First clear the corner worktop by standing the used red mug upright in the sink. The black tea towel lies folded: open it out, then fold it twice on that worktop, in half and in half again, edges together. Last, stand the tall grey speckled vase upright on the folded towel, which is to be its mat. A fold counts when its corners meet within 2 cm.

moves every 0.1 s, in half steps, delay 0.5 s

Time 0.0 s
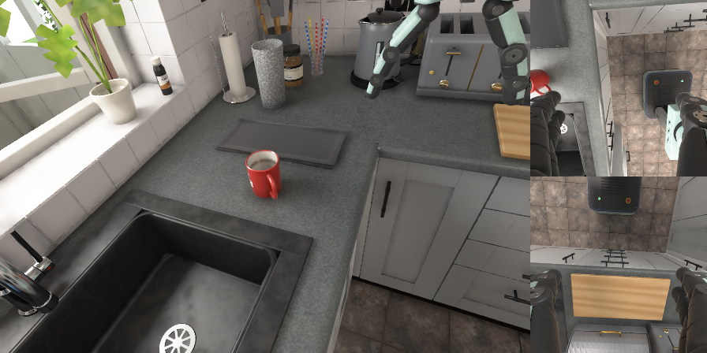C542 R676547335500600500409500541152t500408677i515590678m485590678e694515257 L559557352500600500591500459152t500592677i515409678m485409678e561504264

hold
L488506506t500496500i500504500m500504500
L468518514500498500500t500493500i500508500m500508500
L445532522500494500500t500490500i500510500m500510500
L427540529500494500500t500490500i500510500m500510500
L418546535500494500500t500491500i500510500m500510500
L414548537502494501500t500493500i500510500m500510500
L413548536502492501500t500494500i500510500m500510500
L413548536502492501500t500494500i500504500m500504500
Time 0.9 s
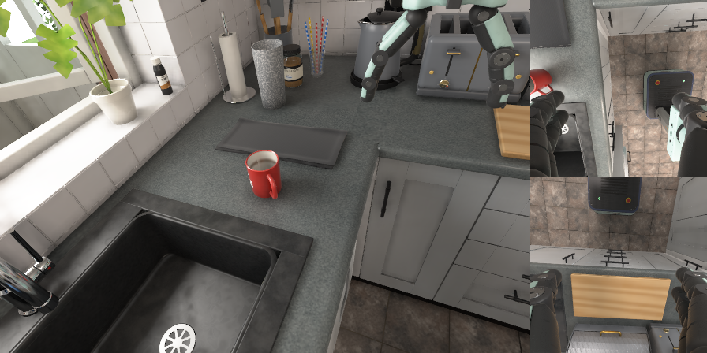C542 R676547335500600500409500541152t500408677i515590678m485590678e694515257 L553561354500600500592500461144t500584677i515418678m485418678e561505267

L413548536502494501500t500493500i500504500m500504500
L412548538502494501500t500500501i500503500m500503500
L413548536502494501500t500490501i500513500m500513500
L413548536502494501500t500501499i500501500m500501500
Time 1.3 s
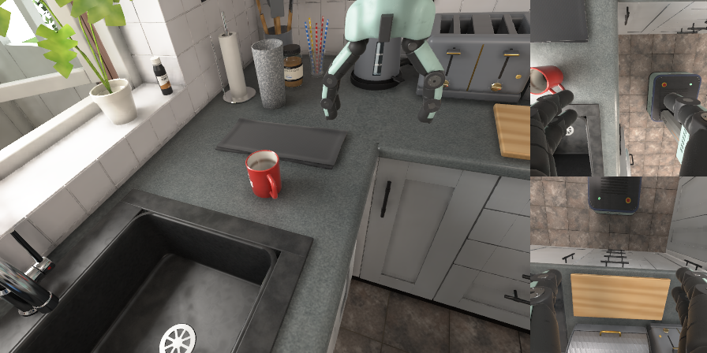C542 R676547335500600500409500541152t500408677i515590678m485590678e694515257 L536571362500600499594500465121t500574677i515431678m485431678e559508277

L414548537502494501500t500499499
L412548538502494501500t500502499
L414548537502496501500
L418546535502496501500
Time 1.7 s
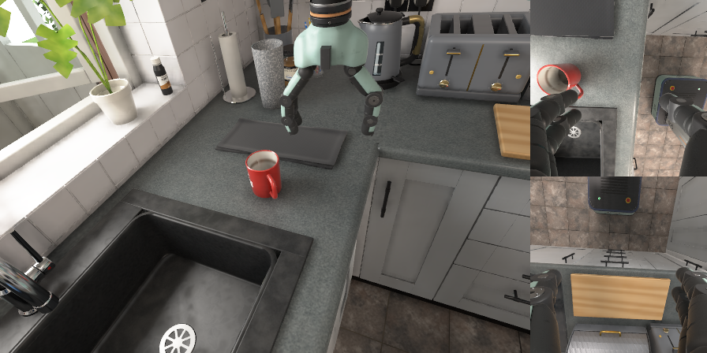C542 R676547335500600500409500541152t500408677i515590678m485590678e694515257 L517581370501600499595499470109t500568678i515437678m485437678e555515290

L429540530502496501500
L443532525
L461520516502498501500
L483508507
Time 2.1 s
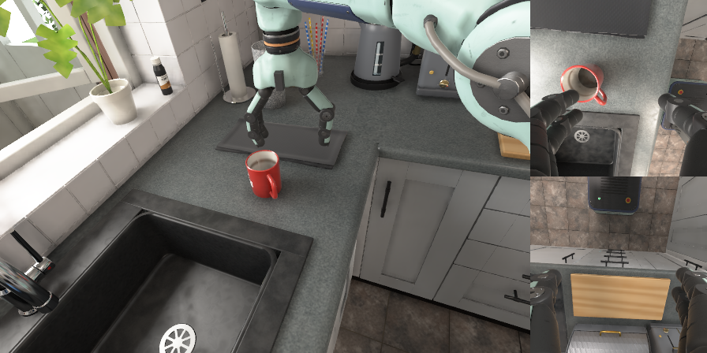C542 R676547335500600500409500541152t500408677i515590678m485590678e694515257 L499591378501600499596499473109t500567677i515435678m485435678e548529304

L496500502
hold
hold
L499526504t500495500i500501500m500501500
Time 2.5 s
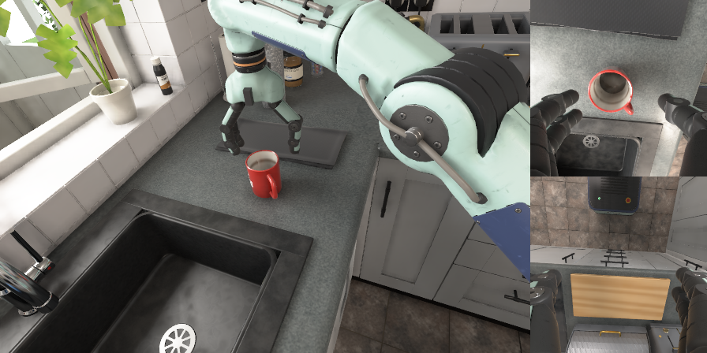C542 R676547335500600500409500541152t500408677i515590678m485590678e694515257 L487598383501600499597499475109t500567677i515435678m485435678e540546314

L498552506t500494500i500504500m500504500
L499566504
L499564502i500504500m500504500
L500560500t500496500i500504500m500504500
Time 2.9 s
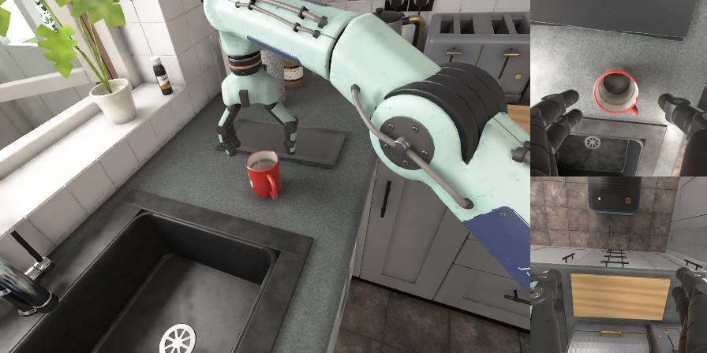C542 R676547335500600500409500541152t500408677i515590678m485590678e694515257 L486598383500600500597500476109t500567677i515435678m485435678e539547314

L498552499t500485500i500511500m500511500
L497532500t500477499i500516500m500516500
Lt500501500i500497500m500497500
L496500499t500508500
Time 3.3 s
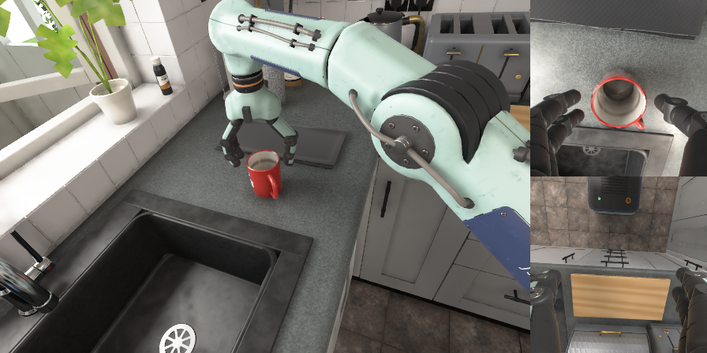C542 R676547335500600500409500541152t500408677i515590678m485590678e694515257 L486611384501600499597499475101t500562677i515439678m485439678e540546314

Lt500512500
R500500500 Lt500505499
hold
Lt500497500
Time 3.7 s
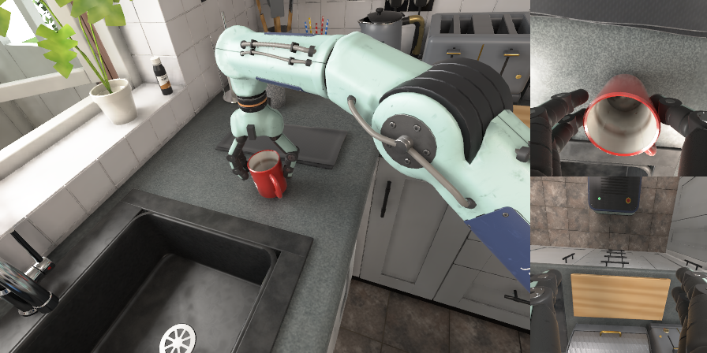C542 R676547335500600500409500541152t500408677i515590678m485590678e694515257 L487618384501600500597499475080t500552677i515450679m485450679e540545313

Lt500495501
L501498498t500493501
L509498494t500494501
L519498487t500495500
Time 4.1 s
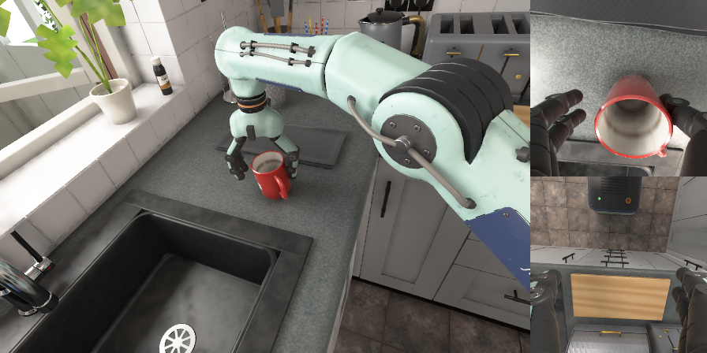C542 R676547335500600500409500541152t500408677i515590678m485590678e694515257 L486618384501600500597499476105t500568676i515441678m485441678e539545313

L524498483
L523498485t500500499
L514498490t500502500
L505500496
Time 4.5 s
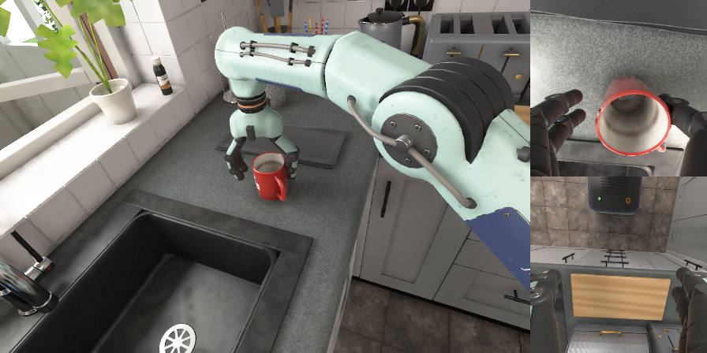C542 R676547335500600500409500541152t500408677i515590678m485590678e694515257 L487618383500600500597500476099t500562677i515440678m485440678e540544313

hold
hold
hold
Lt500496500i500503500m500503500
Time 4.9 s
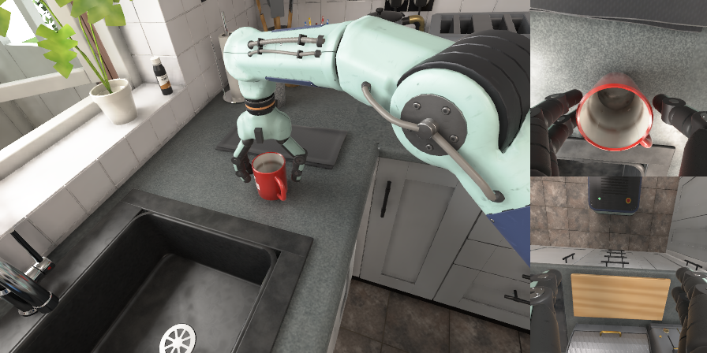C542 R676547335500600500409500541152t500408677i515590678m485590678e694515257 L491618381500600500597500475097t500560676i515440678m485440678e542538309

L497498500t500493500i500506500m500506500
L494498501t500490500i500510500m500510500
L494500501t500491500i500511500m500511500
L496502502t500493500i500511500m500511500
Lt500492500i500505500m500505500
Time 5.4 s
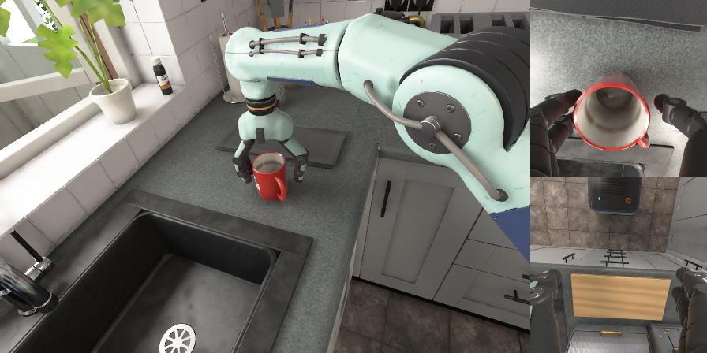C542 R676547335500600500409500541152t500408677i515590678m485590678e694515257 L491618381500600500597500475097t500561677i515441678m485441678e543538309

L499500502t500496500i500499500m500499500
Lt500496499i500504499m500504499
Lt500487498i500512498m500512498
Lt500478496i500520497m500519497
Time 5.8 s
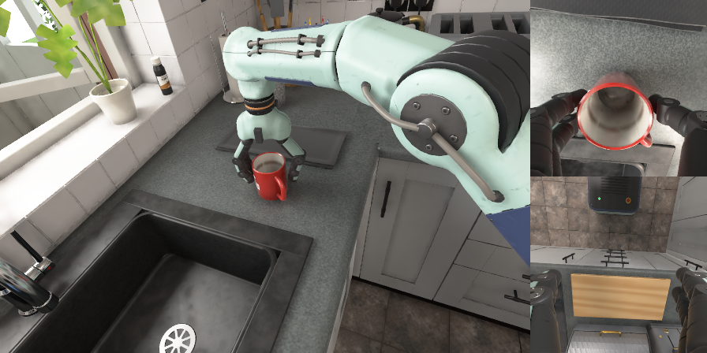C542 R676547335500600500409500541152t500408677i515590678m485590678e694515257 L490618381500600500597500476075t500550677i515452678m485453678e542539310

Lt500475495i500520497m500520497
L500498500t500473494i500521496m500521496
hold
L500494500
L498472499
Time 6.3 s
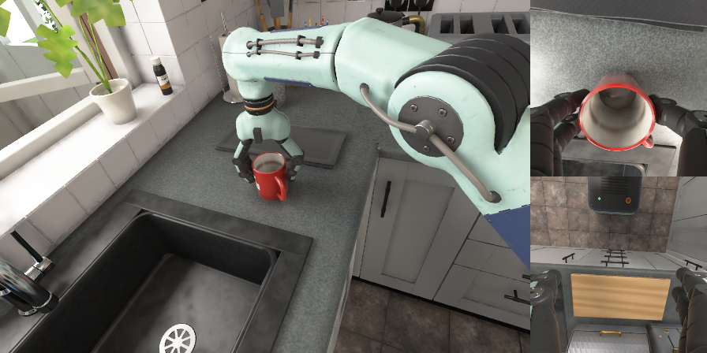C542 R676547335500600500409500541152t500408677i515590678m485590678e694515257 L490618381500600500597500475069t500547676i515455678m485456678e542539310

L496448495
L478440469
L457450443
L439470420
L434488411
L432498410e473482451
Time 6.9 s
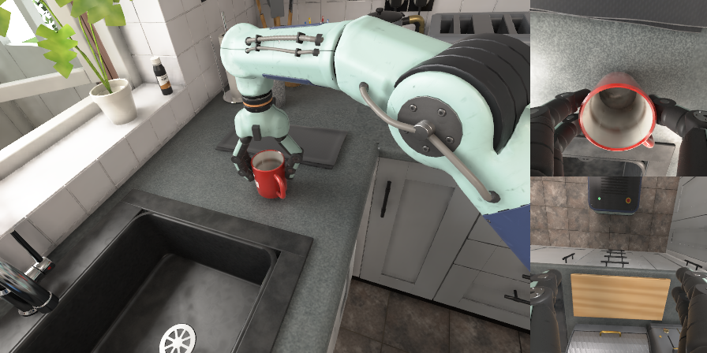C542 R676547336500600500409500541152t500408677i515590678m485590678e694515257 L489613381500600500597500475069t500547676i515455678m485456678e542538309

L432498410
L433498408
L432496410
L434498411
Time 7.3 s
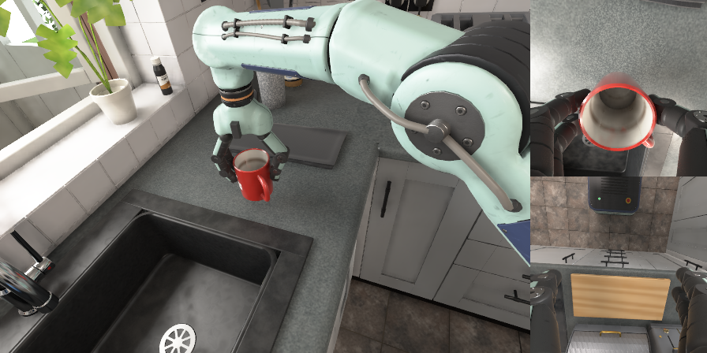C542 R676547335500600500409500541152t500408677i515590678m485590678e694515257 L478607366500600500597500475069t500547676i515455678m485456678e539533301

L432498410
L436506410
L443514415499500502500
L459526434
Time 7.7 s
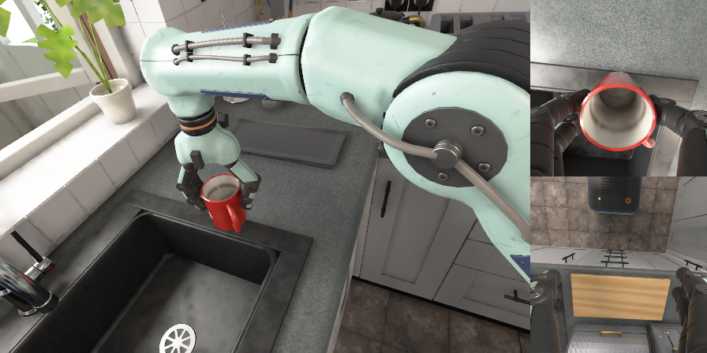C542 R676547335500600500409500541152t500408677i515590678m485590678e694515257 L464607347501600500597500475069t500547676i515455678m485456678e533531293

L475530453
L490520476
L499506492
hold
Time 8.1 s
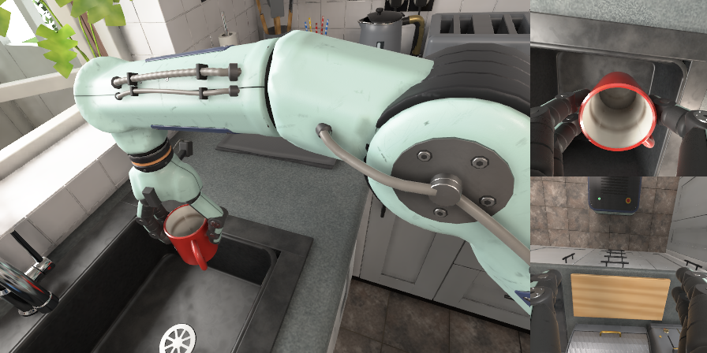C542 R676547335500600500409500541152t500408677i515590678m485590678e694515257 L450608329500600500597500475069t500547676i515455678m485456678e528532287

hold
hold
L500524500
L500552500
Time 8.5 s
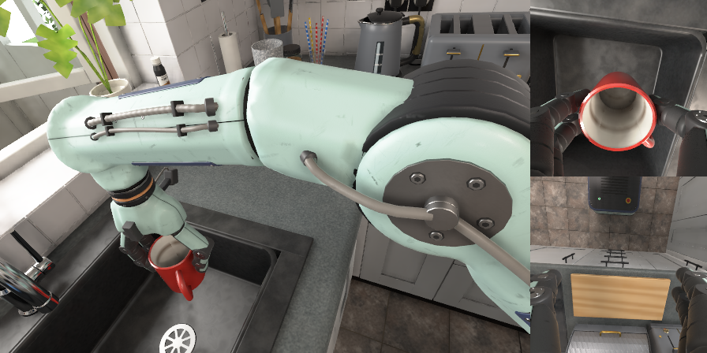C542 R676547335500600500409500541152t500408677i515590678m485590678e694515257 L446613323500600500597500475069t500547676i515455678m485456678e526533285

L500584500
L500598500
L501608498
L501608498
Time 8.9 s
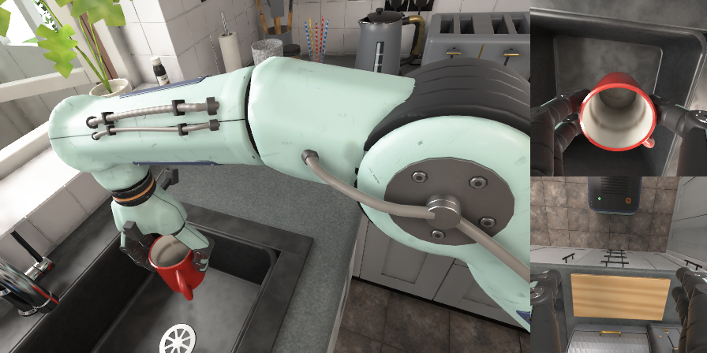C542 R676547335500600500409500541152t500408677i515590678m485590678e694515257 L446614323500600500597500475069t500547676i515455678m485456678e526533285

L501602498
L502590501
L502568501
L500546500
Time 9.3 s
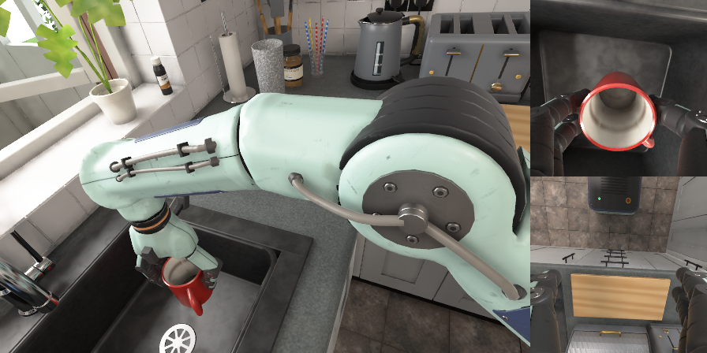C542 R676547335500600500409500541152t500408677i515590678m485590678e694515257 L446635323500600499597500475069t500547676i515455678m485456678e523538288

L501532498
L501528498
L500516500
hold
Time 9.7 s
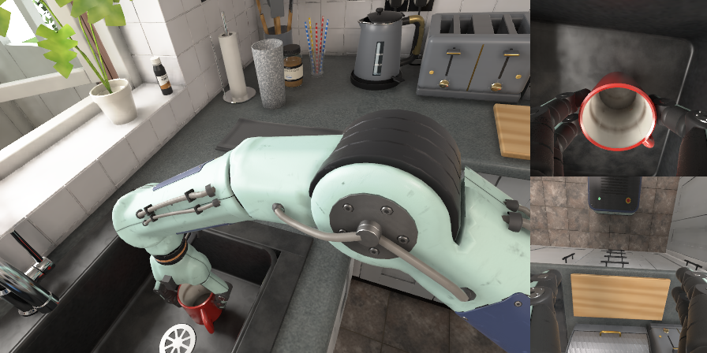C542 R676547335500600500409500541152t500408677i515590678m485590678e694515257 L446654323500600499597500475069t500547676i515455678m485456678e519545291

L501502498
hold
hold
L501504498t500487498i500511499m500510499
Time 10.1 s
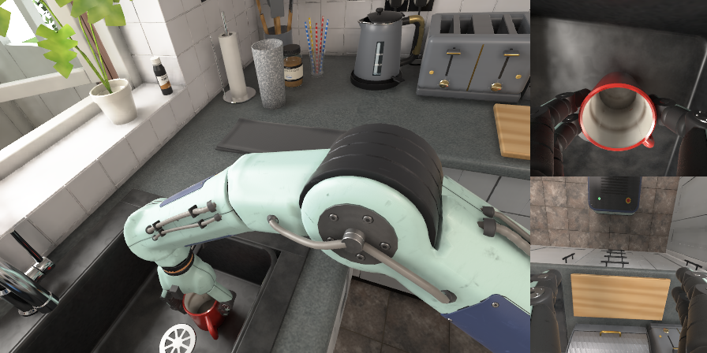C542 R676547335500600500409500541152t500408677i515590678m485590678e694515257 L446660323500600500597500475069t500546676i515455678m485456678e518548292

Lt500501500i500501500m500501500
Li500499500m500499500
hold
Lt500501500i500499500m500499500
hold
Lt500505500i500496500m500495500
Lt500507500i500491500m500491500
Lt500507500m500491500
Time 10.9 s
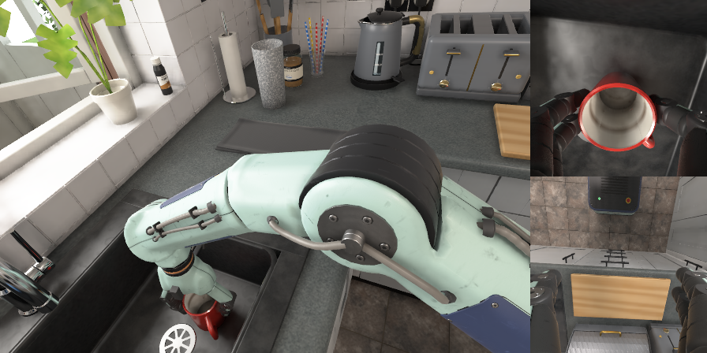C542 R676547335500600500409500541152t500408677i515590678m485590678e694515257 L446660323500600500597500475073t500548676i515453678m485454678e518548292

Li500495500m500495500
Li500499500
hold
L500486500
L500462500
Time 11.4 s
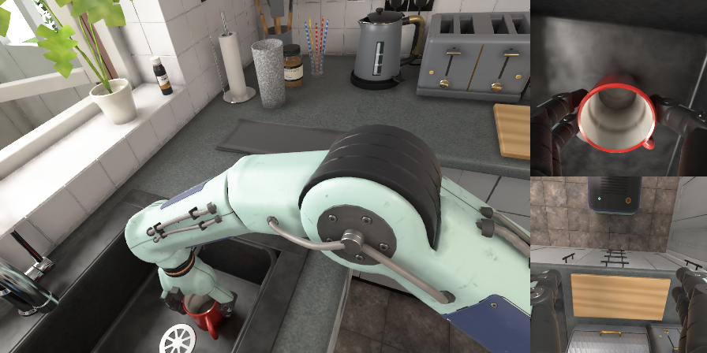C542 R676547335500600500409500541152t500408677i515590678m485590678e694515257 L446661323500600500597500475085t500554676i515447678m485447678e518548292

L500432500
L500410500e517462480
L500398500
L500392500
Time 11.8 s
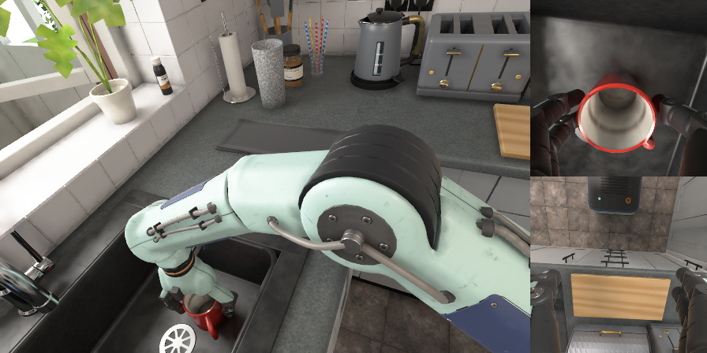C542 R676547335500600500409500541152t500408677i515590678m485590678e694515257 L446660323500600500597500475090t500557676i515444678m485444678e518548292

L502392501
L502392501
L507400515501500498500
L519412538504502498500
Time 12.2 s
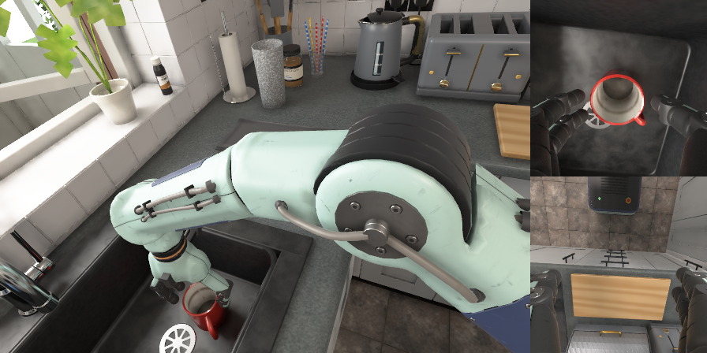C542 R676547335500600500409500541152t500408677i515590678m485590678e694515257 L446643323499600500597501475090t500557676i515444678m485444678e522540288

L532438565507504497500
L544468583508504499500
L549492594508504499500
L549500597508506499500
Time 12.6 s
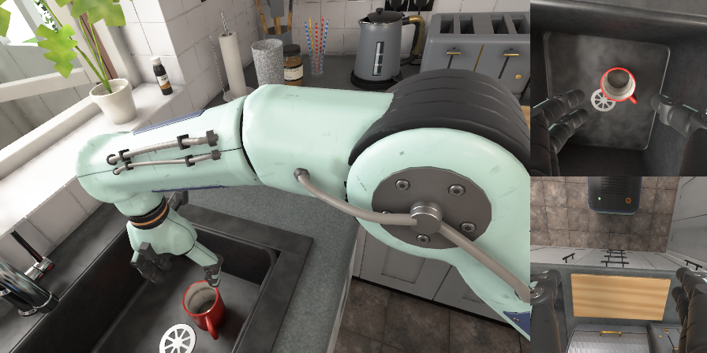C542 R676547335500600500409500541152t500408677i515590678m485590678e694515257 L447620324499600500597501476090t500557676i515444678m485444678e526534286

L549502597510506500500
L547502595510506500500
L547502595511504498500
L549502597511504498500
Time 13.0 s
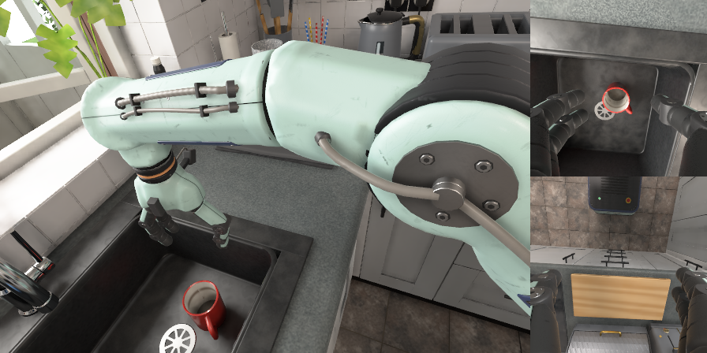C542 R676547335500600500409500541152t500408677i515590678m485590678e694515257 L455612340500600506596501473090t500557676i515444678m485444678e530532289

L550502595510506500500
L550500595512506501500
L547500595513504499500
L547502595511504498500
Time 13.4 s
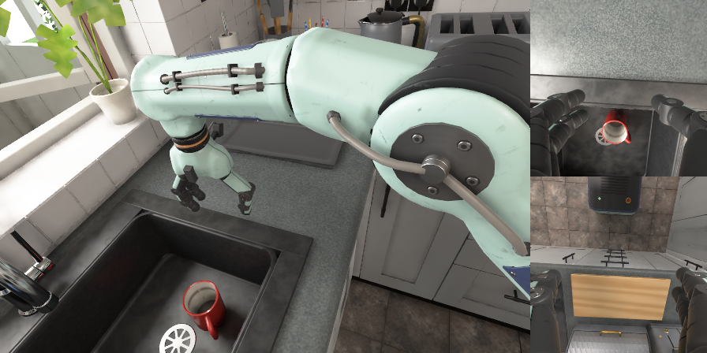C542 R676547335500600500409500541152t500408677i515590678m485590678e694515257 L465612360502599513595502469090t500557676i515444678m485444678e532534295

L547502595510506500500
R500500500 L549502597510506500500
L549500594511504498500
L547500593513504499500
